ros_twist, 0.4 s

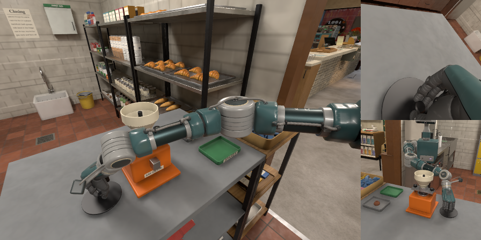R 666 220 26, 0 0 -100, 97 26 0, 13, tips 15 33 124, 21 61 125, 3 61 125, -13 57 122, -28 58 109. Base. Camera 262 326 467, 55 -69 -48, -79 -62 -1

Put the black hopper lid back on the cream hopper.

twist: {linear: {x: -0.001, y: -0.003, z: 0.157}, angular: {x: 0.00, y: 0.01, z: -0.16}}
gripper: {position: 0.000}
thumb: {thumb_x: 0.000, thumb_y: 0.000, thumb_z: 0.000}
index: {index_x: 0.000, index_y: 0.000, index_z: 0.000}
middle: {middle_x: 0.000, middle_y: 0.000, middle_z: 0.000}
ring: {ring_x: 0.000, ring_y: 0.000, ring_z: 0.000}
little: {little_x: 0.000, little_y: 0.000, little_z: 0.000}
cmd_vel: {linear: {x: 0.000, y: 0.000}, angular: {z: 0.000}}
